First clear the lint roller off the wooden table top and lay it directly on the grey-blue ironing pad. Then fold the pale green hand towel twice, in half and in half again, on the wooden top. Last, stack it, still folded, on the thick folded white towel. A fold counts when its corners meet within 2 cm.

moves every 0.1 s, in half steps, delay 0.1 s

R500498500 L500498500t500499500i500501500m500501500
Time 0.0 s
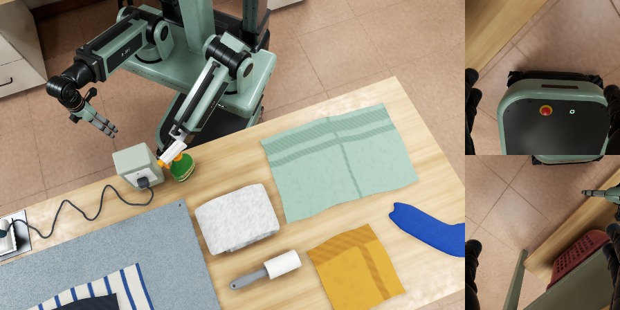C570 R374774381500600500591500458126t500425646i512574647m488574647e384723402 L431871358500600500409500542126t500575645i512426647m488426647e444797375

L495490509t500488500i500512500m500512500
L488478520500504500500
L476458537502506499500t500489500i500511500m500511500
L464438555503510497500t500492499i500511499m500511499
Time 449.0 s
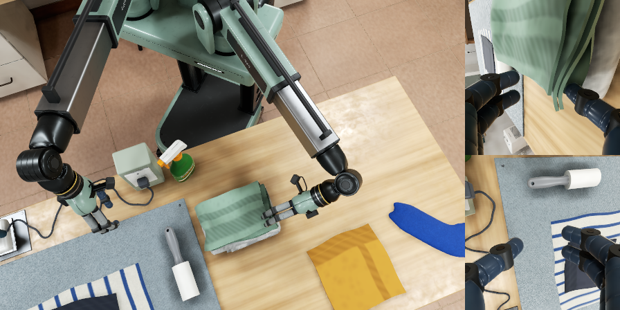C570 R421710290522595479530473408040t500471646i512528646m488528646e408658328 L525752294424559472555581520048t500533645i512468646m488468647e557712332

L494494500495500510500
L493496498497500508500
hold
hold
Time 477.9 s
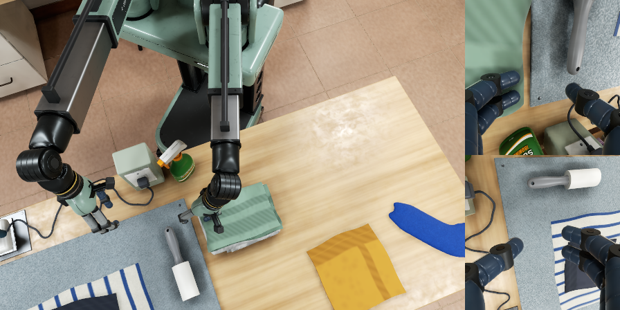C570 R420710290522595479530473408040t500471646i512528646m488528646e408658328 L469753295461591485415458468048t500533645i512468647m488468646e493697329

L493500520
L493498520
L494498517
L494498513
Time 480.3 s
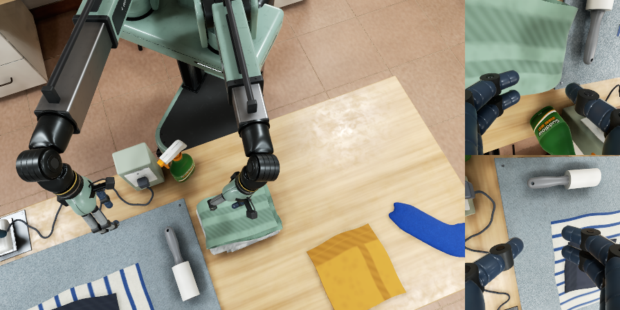C570 R420710290522595479529473408040t500471646i512528646m488528646e408658328 L491740302460591485415458468048t500533645i512468647m488468646e510686336

hold
L509496501
L501498502
hold
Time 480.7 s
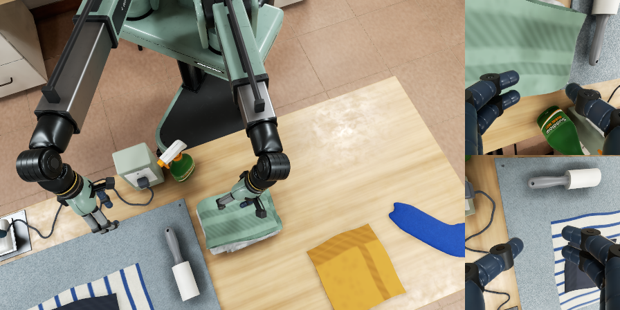C570 R420710290522595479530473408040t500471646i512528646m488528646e408658328 L496739302460591485415458468048t500533645i512468647m488468646e514686336

hold
L512502493
L528508485
L553516471
L569520462
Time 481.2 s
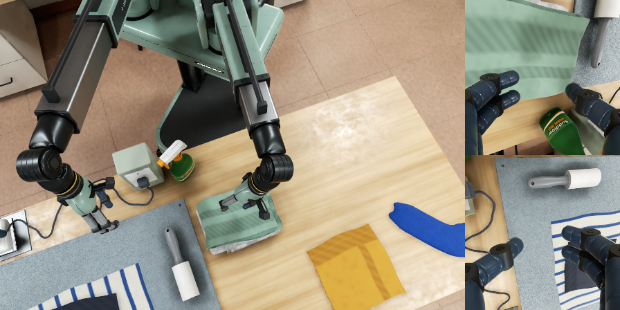C570 R420710290522595479530473408040t500471646i512528646m488528646e408658328 L499740301460591485415458468048t500533645i512468647m488468646e516686335

L576524457
L572528459
L557532469
L539536480
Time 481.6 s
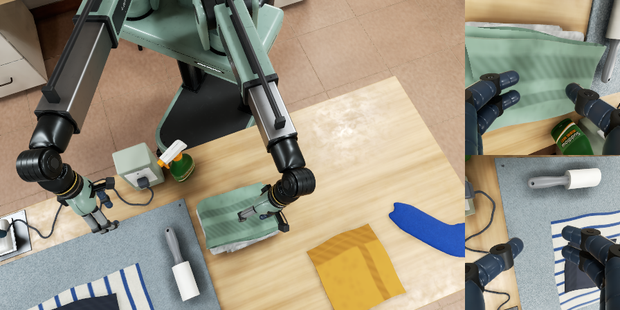C570 R420710290522595479529473408040t500471646i512528646m488528646e408658328 L511745294460591486415458468048t500533645i512468647m488468646e526689327

L522538491
L509536496
L504528500
L503518503
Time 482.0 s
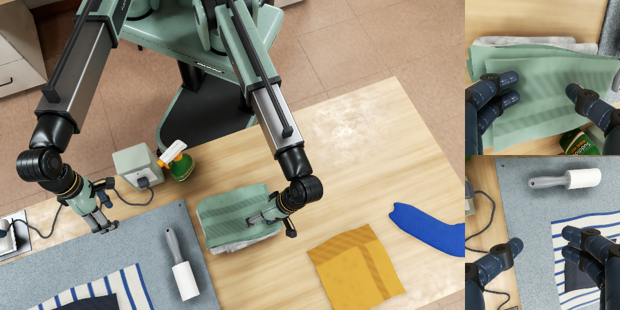C570 R420710290522595479530473408040t500471646i512528646m488528646e408658328 L515751292460591486415458468048t500533645i512468647m488468646e531695325

L506506504
L510502505
L513500506m500499500
L516500507i500499500
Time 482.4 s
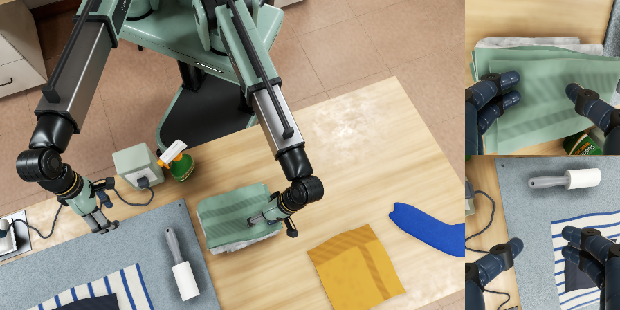C570 R420710290522595479530473408040t500471646i512528646m488528646e408658328 L516753292460591485415458468047t500533645i512469646m488469646e532697325

L516498507m500498501
L515498505
L510498505m500497501
L509498505
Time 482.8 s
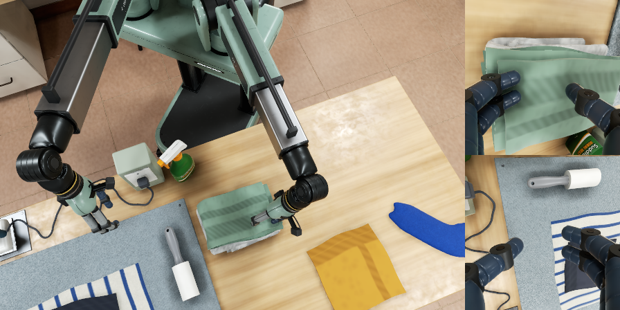C570 R420710290522595479530473408040t500471646i512528646m488528646e408658328 L519753293460591485415458468047t500533645i512469646m488469647e534697326

Li500498500
hold
Li500497501m500497500
L500498500
Lm500497500
Lm500497500
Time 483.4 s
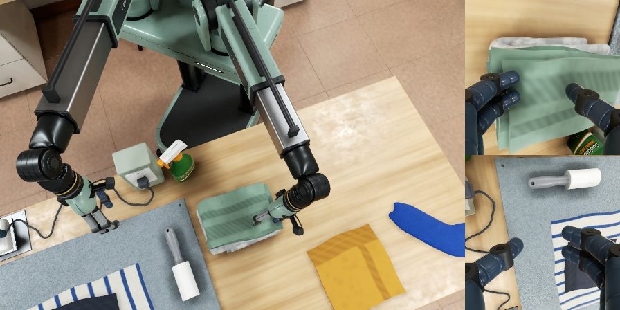C570 R420710290522595479530473408040t500471646i512528646m488528646e408658328 L520753294460591485415458468048t500533645i512468647m488468647e535697326

L500490500
L500472500
L499456496
L496446489499500503500i500499500m500499500
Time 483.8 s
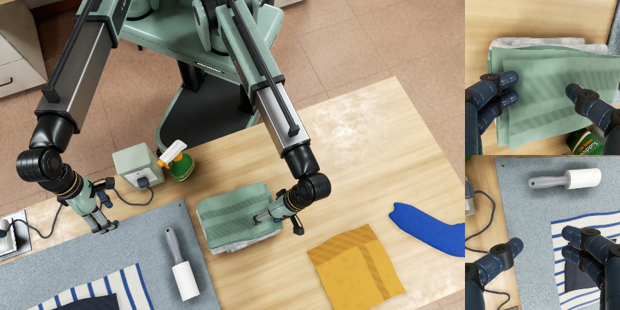C570 R420710290522595479530473408040t500471646i512528646m488528646e408658328 L520751294460591486415458468049t500533645i512467647m488466647e535696326

L491452465496500512500i500501499m500501500
L484470433492500523500m500502500
L478488401487500533500
L471500382484500541500
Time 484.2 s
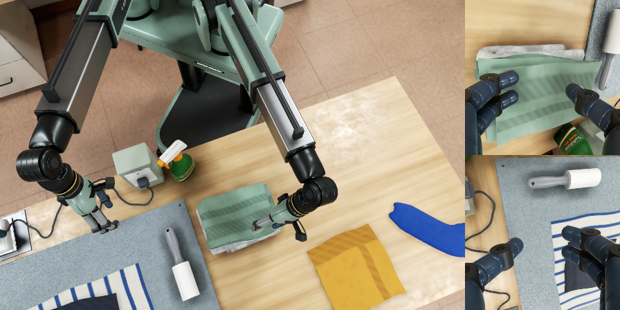C570 R420710290522595479530473408040t500471646i512528646m488528646e408658328 L518744286453587483419450470049t500533645i512468646m488467647e537691322

L460510382483498543500
L446520395483498543500
L430534414483498543500
L412548436483500543500
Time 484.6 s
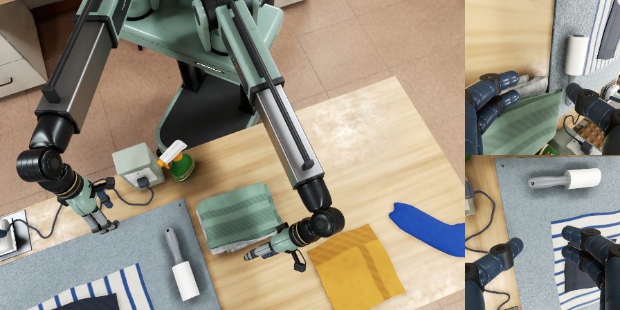C570 R421710290522595479530473408040t500471646i512528646m488528646e408658328 L511746267434571476434430475048t500533645i512468646m488468647e542699307

L404556452484500541500
L401560462483500539500
L411552471485498534500
L429542478489498528500
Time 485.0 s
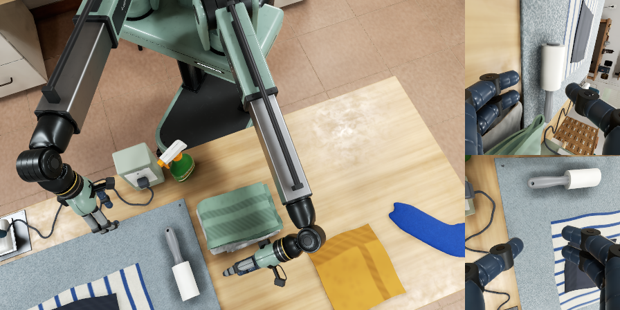C570 R420710290522595479530473408040t500471646i512528646m488528646e408658328 L495755258419551470452414482048t500533645i512468646m488468647e537717300

L454526486494498517500
hold
hold
hold
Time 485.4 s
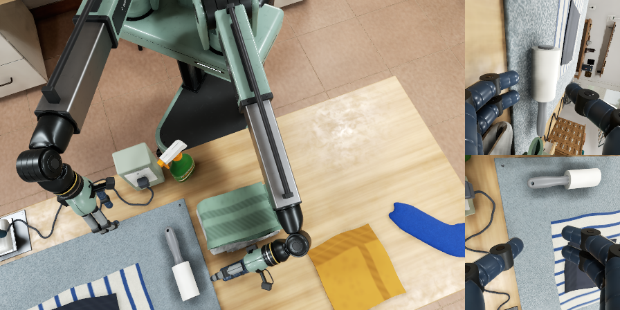C570 R420710290522595479530473408040t500471646i512528646m488528646e408658328 L487759255415541468462409485048t500533645i512468646m488468647e532728298

L499498503
hold
L499496503
L498486505500500496500
L495472509503500490500
L490452517507500480500
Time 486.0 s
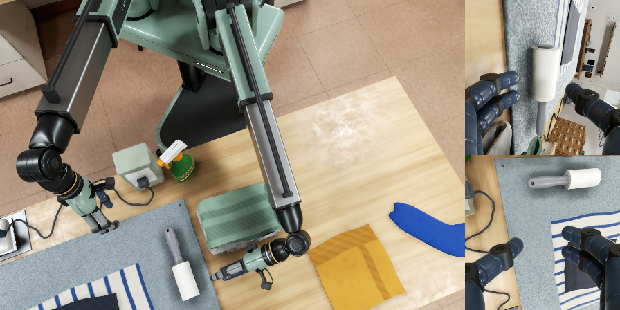C570 R420710290522595479530473408040t500471646i512528646m488528646e408658328 L487758255415542468461409485048t500533645i512468646m488468647e532728298

L485438523511502472500
L480428531513502467500
L479426539514502464500
L473436551513500463500
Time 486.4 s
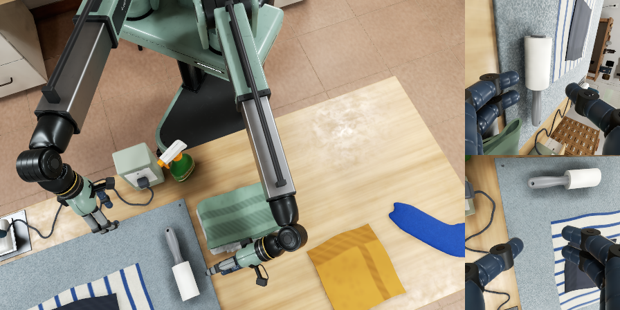C570 R420710290522595479530473408040t500471646i512528646m488528646e408658328 L485749259423557472447418480048t500533645i512468646m488468647e527713301

L464452566514500460500
L455472582514500460500
L449488593514500460500
L447496600515500462500
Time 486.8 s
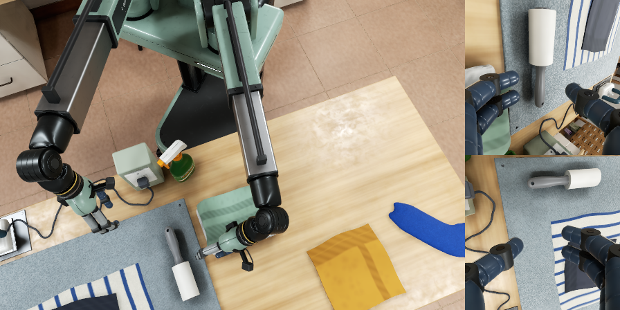C570 R420710290522595479530473408040t500471646i512528646m488528646e408658328 L479742271438575477429434474048t500533645i512468646m488468647e514697308

L448500598515500462500
L456506584513502467500
L467514563509502475500
L478526541507500484500
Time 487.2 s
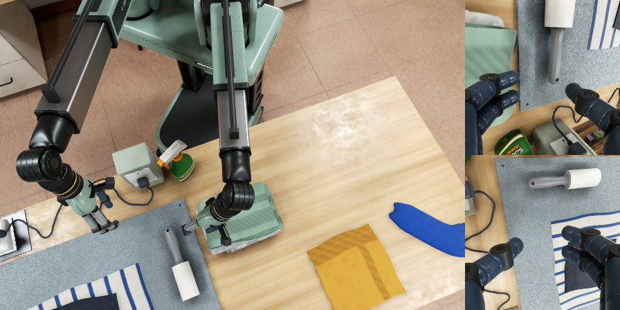C570 R420710290522595479530473408040t500471646i512528646m488528646e408658328 L471743287456588483417453469048t500533645i512468646m488468647e498690321

L487536527
L491540516
L495538510
L497528508
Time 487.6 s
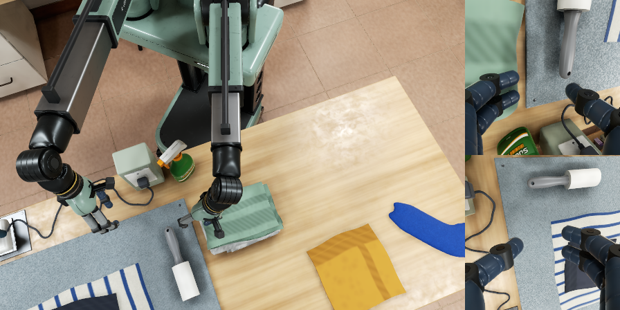C570 R420710290522595479530473408040t500471646i512528646m488528646e408658328 L469749291460591485415458468048t500533645i512468646m488468647e493693326

L498520505
L497510508
L495504510
L495500515
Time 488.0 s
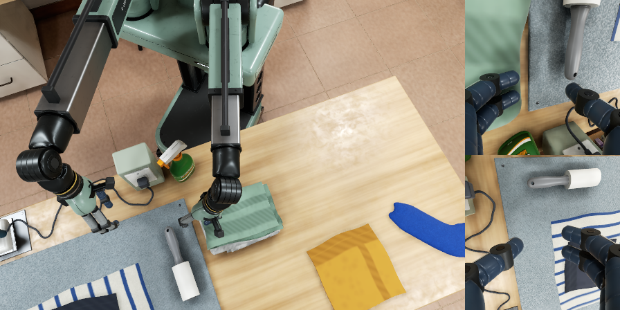C570 R420710290522595479530473408040t500471646i512528646m488528646e408658328 L469753293460591485415458468048t500533645i512468646m488468647e493697327

L495498515
L495498515
L496498512
hold
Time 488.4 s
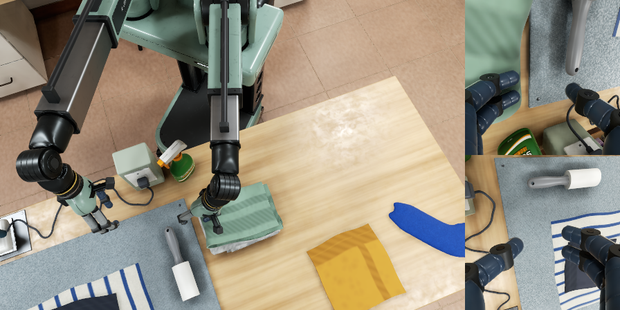C570 R420710290522595479530473408040t500471646i512528646m488528646e408658328 L468753295460591485415458468048t500533645i512468646m488468647e492697329

hold
hold
L501482502
L503466501
L515452500
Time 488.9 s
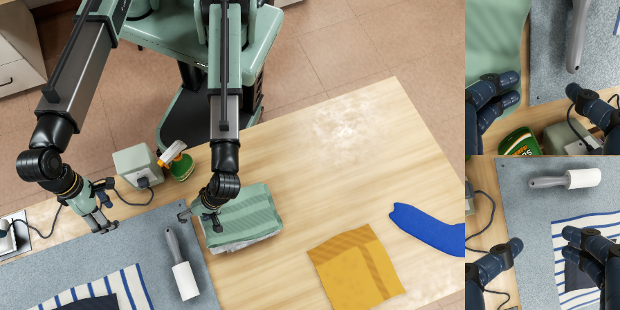C570 R420710290522595479530473408040t500471646i512528646m488528646e408658328 L468752295460591485415458468048t500533645i512468646m488468647e492696330

L533450498
L564462494
L591478490
L613492488
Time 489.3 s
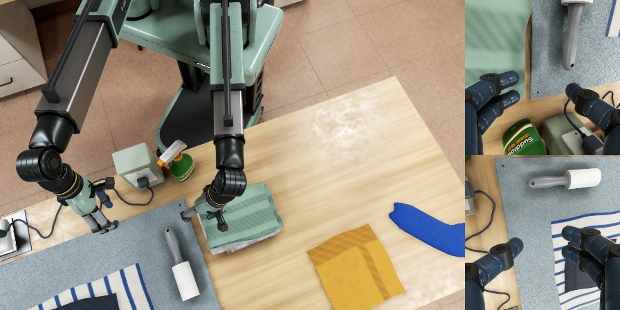C570 R420710290522595479530473408040t500471646i512528646m488528646e408658328 L473745295460591485415458468048t500533645i512468646m488468647e496690329

L623498486
L625498485
L623500486
L611502488
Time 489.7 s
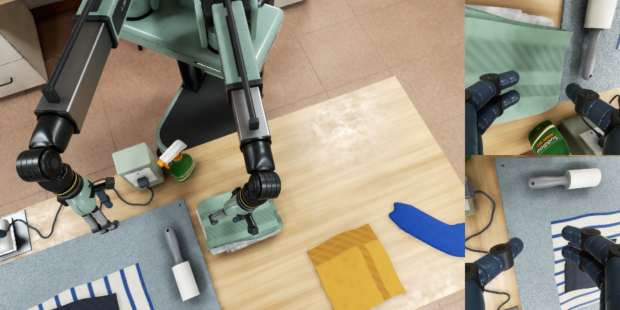C570 R420710290522595479529473408040t500471646i512528646m488528646e408658328 L493744293460590485415457468048t500533645i512468646m488468647e513690326

L593508491
L566520493
L542532497
L519538499
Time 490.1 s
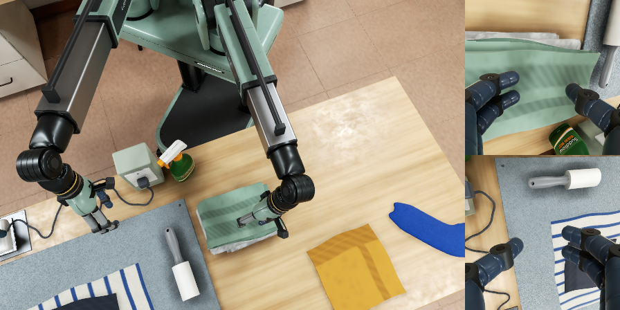C570 R420710290522595479530473408040t500471646i512528646m488528646e408658328 L510746291460590485415457468048t500533645i512468646m488468647e527691324

L509538501
L503530503
L503520503
L503508503
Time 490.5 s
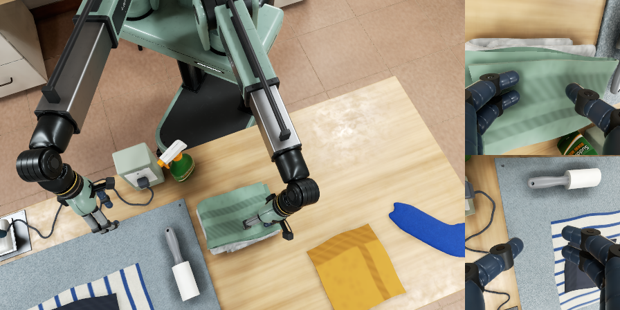C570 R420710290522595479530473408040t500471646i512528646m488528646e408658328 L513752291460590485415457468048t500533645i512468646m488468647e529696323

L506504504i500500501
L510500505i500499501
L513500506i500498501
L513500506m500497501
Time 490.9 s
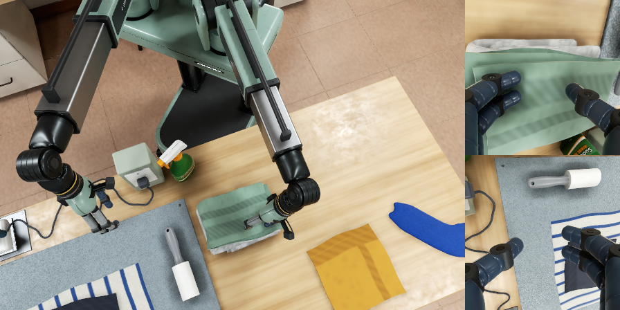C570 R420710290522595479530473408040t500471646i512528646m488528646e408658328 L514754291460590485415457468046t500533645i512470646m488470646e530697324

L513500506i500497501
L511498506i500496501
L510498505m500496500
hold
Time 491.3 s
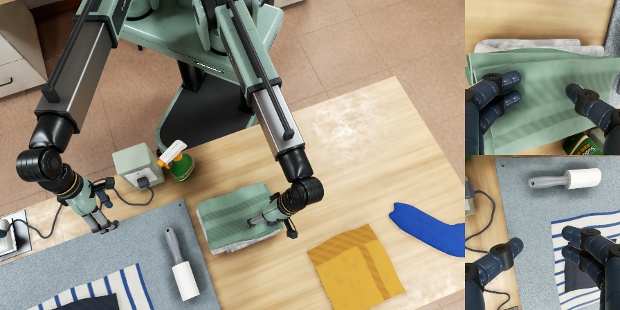C570 R420710290522595479530473408040t500471646i512528646m488528646e408658328 L516754292460590485415457468046t500533645i512470647m488470647e532698324

Li500495500
Lm500496501
Lm500496501
Lm500496501
hold
L501490502
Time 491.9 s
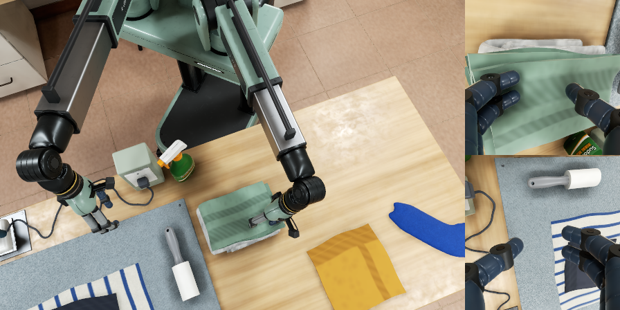C570 R420710290522595479530473408040t500471646i512528646m488528646e408658328 L517754292460591485415458468048t500533645i512468646m488468647e533697325

L501472502
L494456502i500496500m500496500
L484442502m500497500
L456448502i500501500m500501500
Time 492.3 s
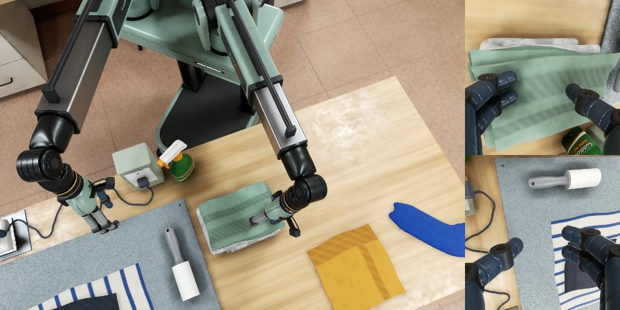C570 R421710290522595479530473408040t500471646i512528646m488528646e408658328 L517749292460591485415458468051t500533645i512465647m488465647e533695325

L423464502i500503500m500503500
L393482506
L376494506
L367498507
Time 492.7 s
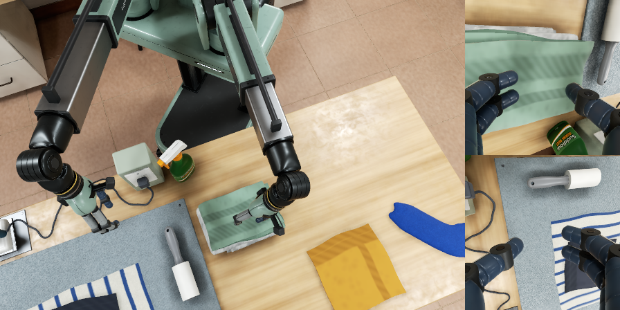C570 R420710290522595479530473408040t500471646i512528646m488528646e408658328 L504744293460591485415458468049t500533645i512467647m488467647e524689326

L365498506
L371498506
L384500505
L408510506
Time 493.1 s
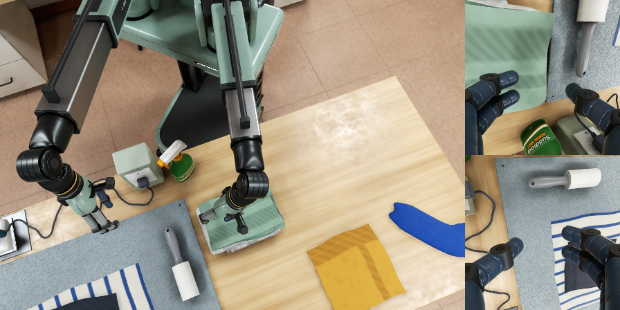C570 R420710290522595479530473408040t500471646i512528646m488528646e408658328 L482744293461591485415458468048t500533645i512467647m488468647e505689327

L436524506
L461536505
L480542504
L490536502
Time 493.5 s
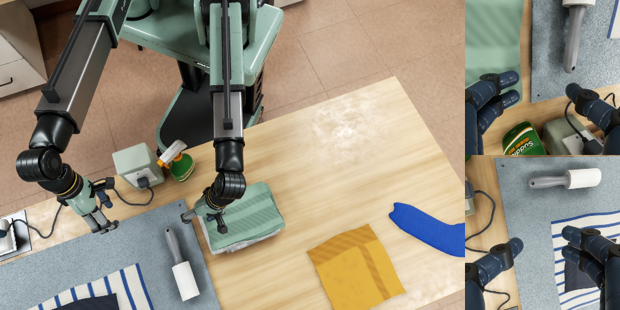C570 R420710290522595479530473408040t500471646i512528646m488528646e408658328 L471748294460591485415458468048t500533645i512467647m488468647e495692328

L495526504
L497514508
L496506512
L496502517
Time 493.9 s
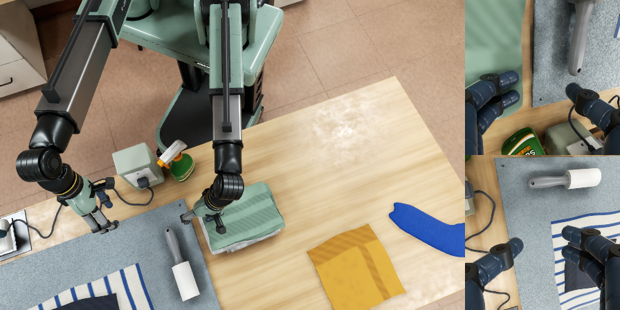C570 R420710290522595479529473408040t500471646i512528646m488528646e408658328 L470753295460591485415458468048t500533645i512467647m488468647e494697329

L494500517
L494498517
L495498515
L496498512m500500499
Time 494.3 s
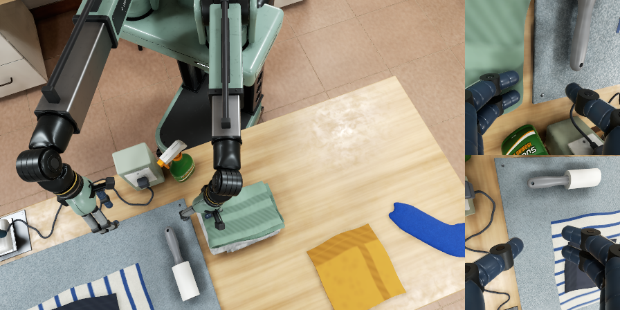C570 R420710290522595479530473408040t500471646i512528646m488528646e408658328 L469753298460591485415458468048t500533645i512468647m488468647e493697331

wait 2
Li500501500
hold
Lm500499501
L498496501
L498482501
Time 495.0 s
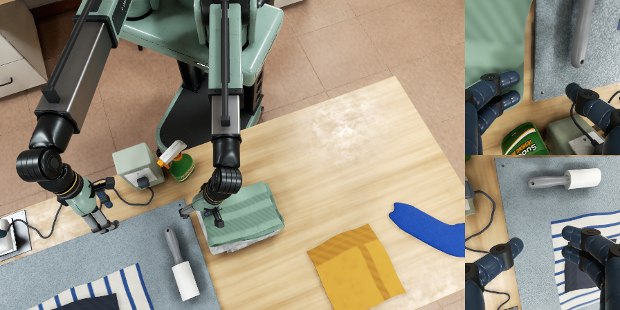C570 R420710290522595479530473408040t500471646i512528646m488528646e408658328 L469753299460591485415458468048t500533645i512468647m488468646e493697333

L501464502
L512450497503500501500
L529446493505500502500
L559462485512500504500i500499500
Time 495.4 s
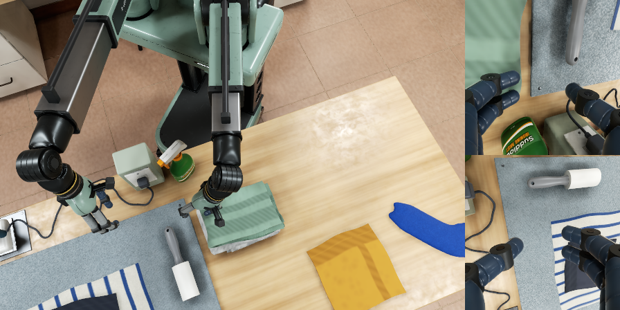C570 R420710290522595479530473408040t500471646i512528646m488528646e408658328 L470747299460591486415458468048t500533645i512468647m488467647e493693333

L588478478517500506500
L614494472523500508500
L625498468525500509500
L628502469526500511500
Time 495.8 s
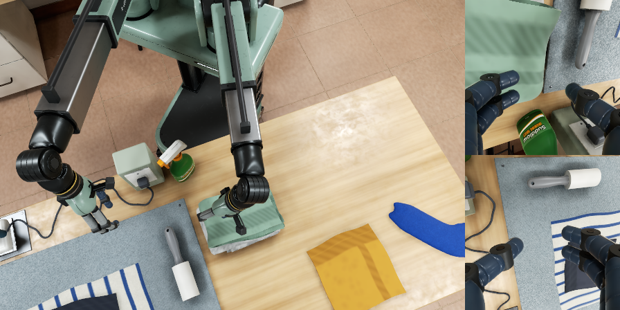C570 R420710290522595479530473408040t500471646i512528646m488528646e408658328 L485744295457590495417458464048t500533645i512468647m488467647e505689325

L628502469525500509500
L628502469525500509500
L623502469524500508500
L608504475524502508500
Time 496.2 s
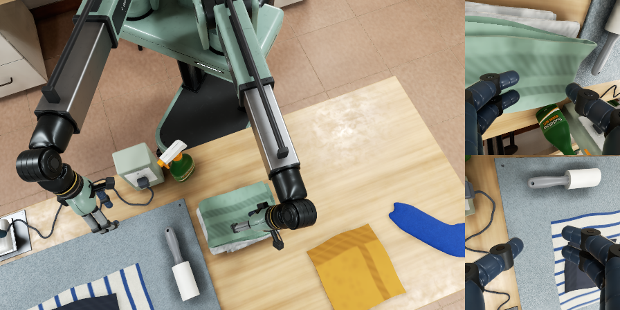C570 R420710290522595479529473408040t500471646i512528646m488528646e408658328 L507744290451587509420459457048t500533645i512468647m488467647e527691310

L586510479519502505500
L558522488512500504500
L534532493
L514538499
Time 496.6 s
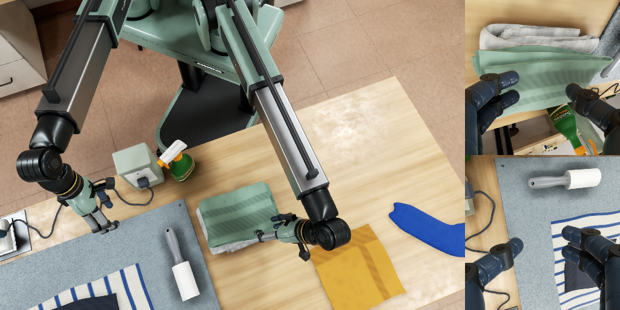C570 R421710290522595479530473408040t500471646i512528646m488528646e408658328 L521747286448583518421461453048t500533645i512468647m488467647e543695299

L504536500
L501526502
hold
hold
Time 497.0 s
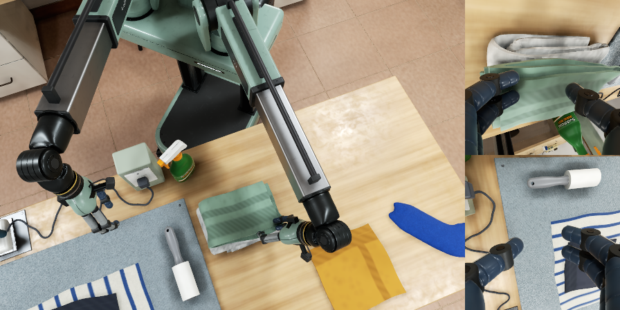C570 R421710290522595479530473408040t500471646i512528646m488528646e408658328 L523753286448583518421461453048t500533645i512468647m488467647e545700299

hold
L498502501
L496506501
L497508503
L500506506
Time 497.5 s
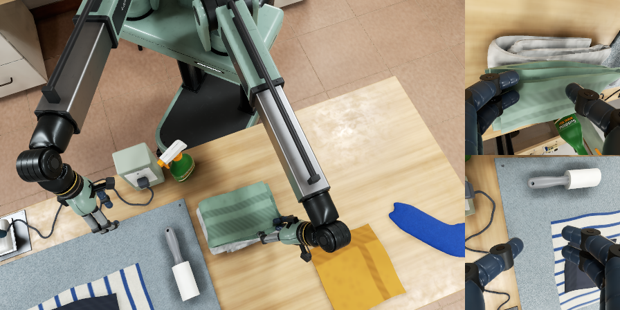C570 R420710290522595479530473408040t500471646i512528646m488528646e408658328 L522754286448583518421461453048t500533645i512468647m488467647e545701299

L501502508m500501500
L503500512
L503498514
L505496513
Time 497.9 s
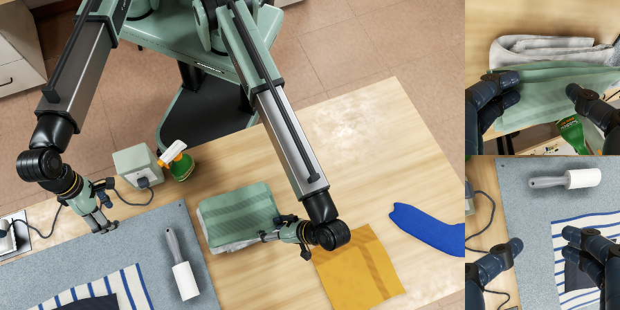C570 R420710290522595479530473408040t500471646i512528646m488528646e408658328 L523754287448584518421461453047t500533645i512469646m488469647e545702300

L505496513
L504496511m500499500
Lm500498500
hold
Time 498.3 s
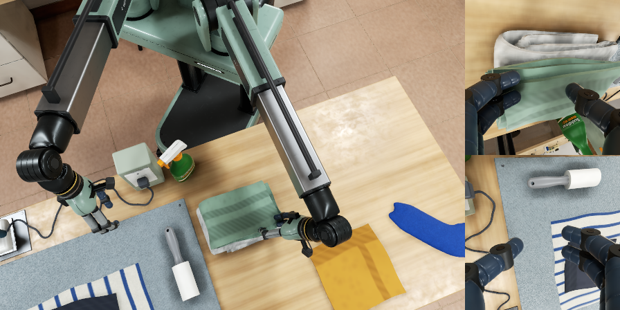C570 R420710290522595479530473408040t500471646i512528646m488528646e408658328 L524754289448584518421461453047t500533645i512469646m488469647e546702302

Li500498501
hold
Lm500498500
hold
L500488500i500498500
L500474500
L500460496498500501500
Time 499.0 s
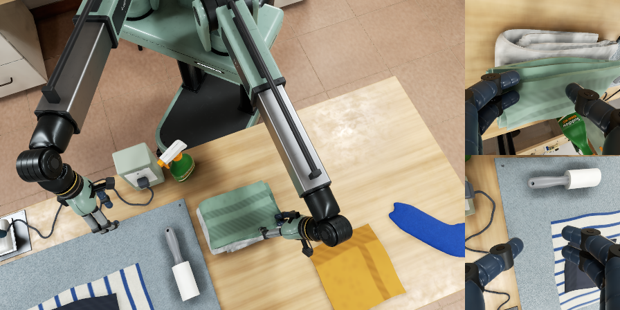C570 R420710290522595479530473408040t500471646i512528646m488528646e408658328 L524753289448584518421461453048t500533645i512468647m488467647e546701302

L501454487494500500500i500499500m500501500
L503458475487500499500i500501500m500501500
L502468463475498497500
L503474454469498497500
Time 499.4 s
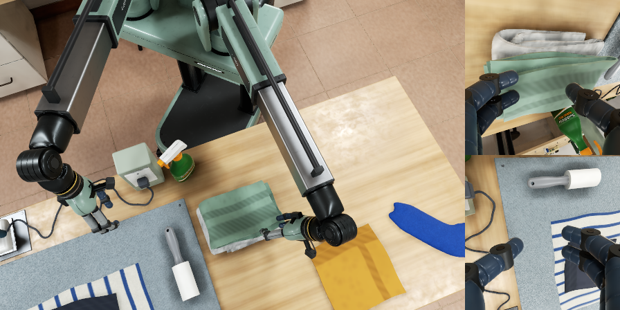C570 R420710290522595479530473408040t500471646i512528646m488528646e408658328 L525747286448584514421459455049t500533645i512467647m488467647e547696301

L502480450464498497500
L503484454469498497500
L501486463473498498500
L501490476482498498500
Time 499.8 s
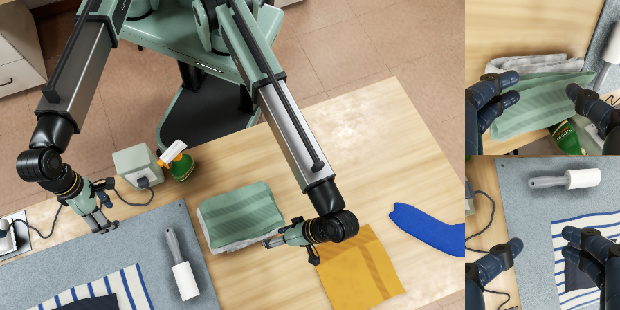C570 R420710290522595479530473408040t500471646i512528646m488528646e408658328 L525744278450586497420452462048t500533645i512468647m488468647e546692303

hold
hold
L498496501
hold
hold
